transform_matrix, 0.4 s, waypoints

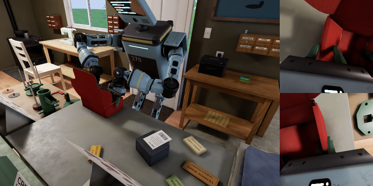R 508 -157 828, 35 -1 -94, -1 -100 0, 9. L 505 60 868, 32 -7 -95, 0 -100 7, 47. Base. Camera 1112 695 1424, -72 -51 -48, -58 81 2
right matrix: 0.937 -0.006 0.349 0.508 -0.004 -1.000 -0.006 -0.157 0.349 0.005 -0.937 0.828; gripper: 0.009
left matrix: 0.948 -0.003 0.318 0.505 0.020 -0.997 -0.070 0.060 0.317 0.073 -0.945 0.868; gripper: 0.047
base: 0.000 0.000 0.000

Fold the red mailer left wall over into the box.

right matrix: 0.940 -0.002 0.340 0.508 0.002 -1.000 -0.011 -0.158 0.340 0.011 -0.940 0.825; gripper: 0.000
left matrix: 0.942 0.004 0.336 0.505 0.008 -1.000 -0.010 0.061 0.336 0.012 -0.942 0.856; gripper: 0.046
